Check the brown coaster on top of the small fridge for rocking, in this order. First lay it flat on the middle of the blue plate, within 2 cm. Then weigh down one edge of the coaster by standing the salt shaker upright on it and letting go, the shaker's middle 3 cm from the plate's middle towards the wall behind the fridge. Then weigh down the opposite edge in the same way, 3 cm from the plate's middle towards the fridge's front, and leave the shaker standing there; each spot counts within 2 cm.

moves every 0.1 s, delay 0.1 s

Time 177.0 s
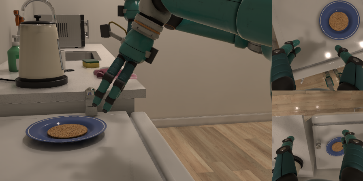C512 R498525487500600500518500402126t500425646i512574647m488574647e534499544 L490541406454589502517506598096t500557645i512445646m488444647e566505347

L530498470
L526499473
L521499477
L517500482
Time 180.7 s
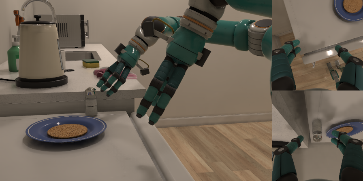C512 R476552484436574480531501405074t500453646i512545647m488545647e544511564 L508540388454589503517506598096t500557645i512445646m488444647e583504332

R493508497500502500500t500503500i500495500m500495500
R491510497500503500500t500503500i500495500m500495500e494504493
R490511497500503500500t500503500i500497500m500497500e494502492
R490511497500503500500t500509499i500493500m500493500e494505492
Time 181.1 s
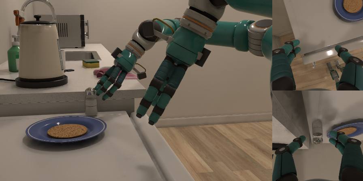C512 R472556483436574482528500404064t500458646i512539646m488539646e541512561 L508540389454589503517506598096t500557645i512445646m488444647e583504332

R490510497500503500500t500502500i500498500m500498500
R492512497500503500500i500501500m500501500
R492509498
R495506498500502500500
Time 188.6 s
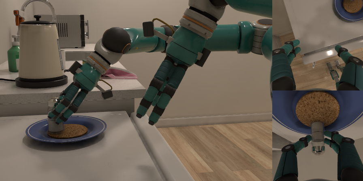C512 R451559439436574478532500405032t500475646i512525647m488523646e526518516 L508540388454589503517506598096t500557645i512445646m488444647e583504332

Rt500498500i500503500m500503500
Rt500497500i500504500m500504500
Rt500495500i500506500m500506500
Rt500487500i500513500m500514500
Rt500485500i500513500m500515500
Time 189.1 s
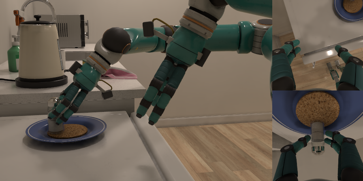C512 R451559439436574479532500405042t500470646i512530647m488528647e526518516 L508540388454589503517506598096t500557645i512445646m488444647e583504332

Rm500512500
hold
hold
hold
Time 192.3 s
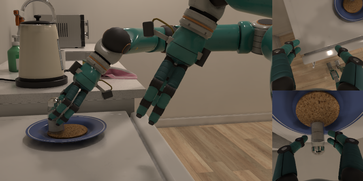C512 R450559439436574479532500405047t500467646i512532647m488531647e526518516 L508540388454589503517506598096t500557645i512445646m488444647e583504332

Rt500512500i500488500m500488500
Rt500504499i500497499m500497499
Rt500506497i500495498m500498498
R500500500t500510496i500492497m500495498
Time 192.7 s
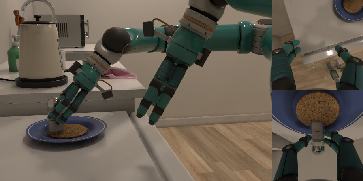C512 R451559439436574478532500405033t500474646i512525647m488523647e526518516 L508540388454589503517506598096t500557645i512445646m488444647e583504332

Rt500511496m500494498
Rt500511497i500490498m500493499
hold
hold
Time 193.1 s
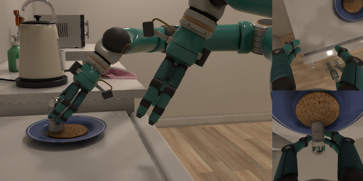C512 R451559439436574479532500405031t500476645i512525647m488523646e526518516 L508540388454589503517506598096t500557645i512445646m488444647e583504332

Ri500490497m500493498
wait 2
R500498500
R501495500
R502492500
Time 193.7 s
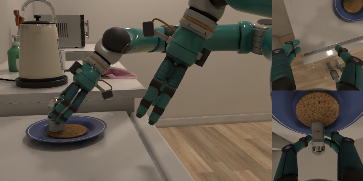C512 R451559439436574479532500405031t500476645i512525647m488523646e526518516 L508540388454589503517506598096t500557645i512445646m488444647e583504332

R504490501
R507489502
R511490502
R515493502
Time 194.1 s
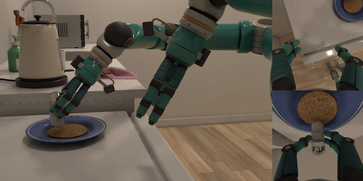C512 R453555439436574478532500405031t500476645i512525647m488523646e526516518 L508540388454589503517506598096t500557645i512445646m488444647e583504332

R517495504
R517499504
R516503504
R515506503
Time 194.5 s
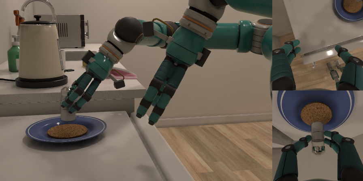C512 R460553441436574478532500405031t500476645i512525647m488523646e526516523 L508540389454589503517506598096t500557645i512445646m488444647e583504332

R512507502
R507508501
R504508501
R502506500
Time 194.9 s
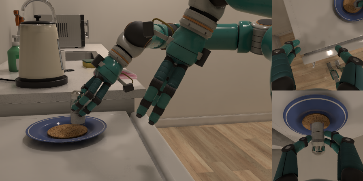C512 R464556442436574479532500405031t500476645i512525647m488523646e527517525 L508540388454589503517506598096t500557645i512445646m488444647e583504332

R501503500
hold
R500500500
hold
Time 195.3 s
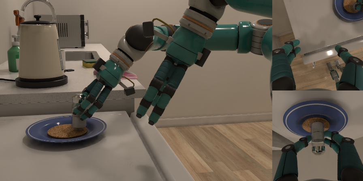C512 R465558442436574479532500405031t500476645i512525647m488523646e527518525 L508540388454589503517506598096t500557645i512445646m488444647e583504332

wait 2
R500501500
hold
R500502500
hold
R500502500
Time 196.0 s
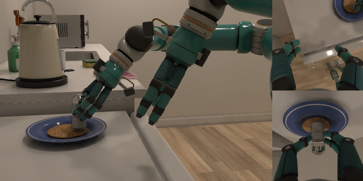C512 R465558442436574479532500405031t500476645i512525647m488523646e527518525 L508540388454589503517506598096t500557645i512445646m488444647e583504332

hold
R500501500
R500501500
hold
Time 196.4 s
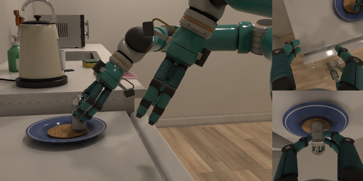C512 R465559442436574479532500405031t500476645i512525647m488523646e527519525 L508540388454589503517506598096t500557645i512445646m488444647e583504332

R501501500
R501501500
R500502501
hold
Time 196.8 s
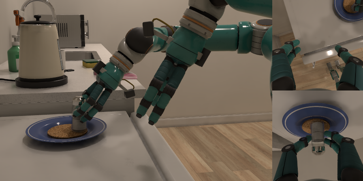C512 R465559442436574478532500405031t500476645i512525647m488523646e527519525 L508540388454589503517506598096t500557645i512445646m488444647e583504332

R500500500
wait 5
Rt500508498i500492498m500495499
Rt500503499i500497499m500498499
Rt500499500i500501500m500501500
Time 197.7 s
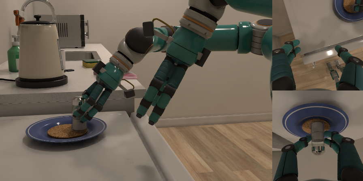C512 R465559442436574478532500405031t500475645i512525647m488523646e527519525 L508540388454589503517506598096t500557645i512445646m488444647e583504332

Rt500498500i500502500m500502500
Rt500497500i500503500m500504500
Rt500496500i500504500m500505500
Rt500488500i500512500m500512500
Rt500485500i500514500m500516500
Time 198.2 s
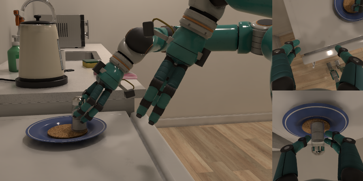C512 R465559442436574479532500405040t500471646i512529647m488527646e527519525 L508540388454589503517506598096t500557645i512445646m488444647e583504332

hold
hold
hold
hold
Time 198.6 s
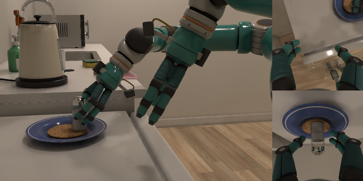C512 R465559442436574479532500405067t500457646i512542647m488542646e527519525 L508540388454589503517506598096t500557645i512445646m488444647e583504332

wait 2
R502498501t500497500i500503500m500503500
R505495502t500496500i500504500m500504500
R508490503t500495500i500505500m500505500
R512486504
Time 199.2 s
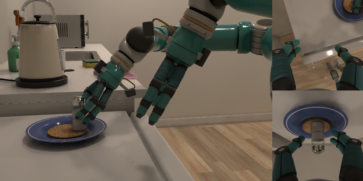C512 R466558442436574478532500405073t500454646i512544647m488545646e527518526 L508540388454589503517506598096t500557645i512445646m488444647e583504332

R515481505t500495500i500505500m500505500
R518478506
R520477509t500494500i500506500m500506500
R521476511t500497500i500503500m500503500
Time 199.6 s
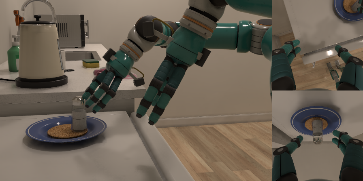C512 R473549445436574478532500405082t500449646i512549647m488549646e528513531 L508540388454589503517506598096t500557645i512445646m488444647e583504332

R520476513t500495500i500506500m500505500
R518476514t500498500i500502500m500502500e505484515
R516478516t500494500i500506500m500506500e506484516
R515480517t500498500i500502500m500503500
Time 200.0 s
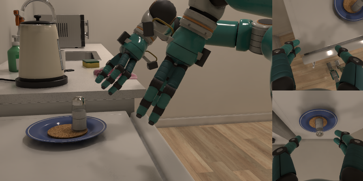C512 R482539451436574478532500405091t500445646i512554647m488554646e530507537 L508540388454589503517506598096t500557645i512445646m488444647e583504332

R512483519t500494500i500506500m500506500
R509485519t500498500i500503500m500502500
R507489517t500493500i500507500m500506500
R505492514t500497500i500502500m500503500
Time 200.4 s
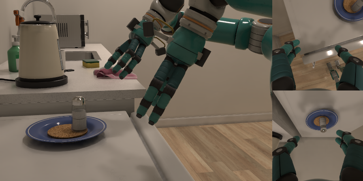C512 R487532459436574478532500405101t500440646i512559647m488559647e533504545 L508540388454589503517506598096t500557645i512445646m488444647e583504332

R503495510t500493500i500506500m500507500
R501497507
hold
R500499501
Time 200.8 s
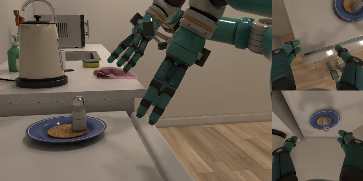C512 R488530463436574479532500405115t500433646i512565647m488565647e534503548 L508540388454589503517506598096t500557645i512445646m488444647e583504332

hold
hold
hold
hold
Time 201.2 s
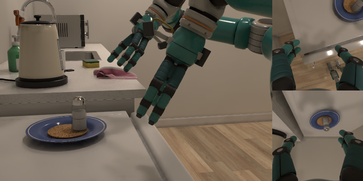C512 R488530463436574479532500405116t500432646i512566647m488566647e534503548 L508540388454589503517506598096t500557645i512445646m488444647e583504332

hold
hold
hold
hold
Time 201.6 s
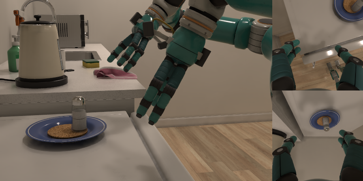C512 R488530463436574479532500405116t500432646i512566647m488566647e534503548 L508540388454589503517506598096t500557645i512445646m488444647e583504332

hold
hold
hold
hold
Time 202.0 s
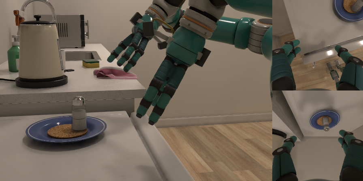C512 R488530463436574479532500405116t500432646i512566647m488566647e534503548 L508540388454589503517506598096t500557645i512445646m488444647e583504332

done
